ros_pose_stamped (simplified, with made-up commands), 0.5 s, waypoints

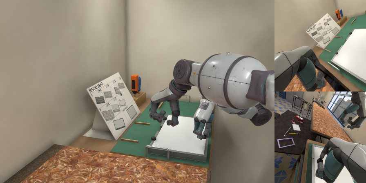R 484 111 76, 1 -1 -100, 41 91 -1, 6, tips 24 38 133, 27 75 136, 9 55 84. L 626 309 205, 0 0 -100, -91 42 0, 13, tips 25 -35 133, 26 -81 135, 9 -55 93. Base. Camera 444 1195 599, 30 -91 -28, -95 -31 -1
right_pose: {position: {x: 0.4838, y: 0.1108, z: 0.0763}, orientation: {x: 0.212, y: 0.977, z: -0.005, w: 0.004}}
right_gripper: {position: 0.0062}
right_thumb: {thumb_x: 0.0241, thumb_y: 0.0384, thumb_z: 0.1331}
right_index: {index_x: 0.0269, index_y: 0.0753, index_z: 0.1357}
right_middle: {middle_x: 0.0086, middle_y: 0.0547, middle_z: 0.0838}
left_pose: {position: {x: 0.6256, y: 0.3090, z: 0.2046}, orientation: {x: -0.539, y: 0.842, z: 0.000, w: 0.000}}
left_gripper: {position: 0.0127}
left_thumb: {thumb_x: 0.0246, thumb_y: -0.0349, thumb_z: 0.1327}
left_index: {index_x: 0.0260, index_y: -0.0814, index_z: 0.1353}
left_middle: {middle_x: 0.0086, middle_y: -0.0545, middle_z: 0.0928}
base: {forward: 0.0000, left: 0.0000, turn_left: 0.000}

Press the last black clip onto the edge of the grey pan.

right_pose: {position: {x: 0.4710, y: 0.1314, z: 0.0693}, orientation: {x: 0.207, y: 0.978, z: -0.001, w: 0.001}}
right_gripper: {position: 0.0000}
right_thumb: {thumb_x: 0.0243, thumb_y: 0.0424, thumb_z: 0.1307}
right_index: {index_x: 0.0269, index_y: 0.0723, index_z: 0.1347}
right_middle: {middle_x: 0.0086, middle_y: 0.0548, middle_z: 0.0839}
left_pose: {position: {x: 0.6255, y: 0.3080, z: 0.2041}, orientation: {x: -0.539, y: 0.842, z: 0.000, w: 0.000}}
left_gripper: {position: 0.0124}
left_thumb: {thumb_x: 0.0247, thumb_y: -0.0358, thumb_z: 0.1330}
left_index: {index_x: 0.0260, index_y: -0.0814, index_z: 0.1352}
left_middle: {middle_x: 0.0086, middle_y: -0.0545, middle_z: 0.0929}
base: {forward: 0.0003, left: 0.0004, turn_left: 0.000}
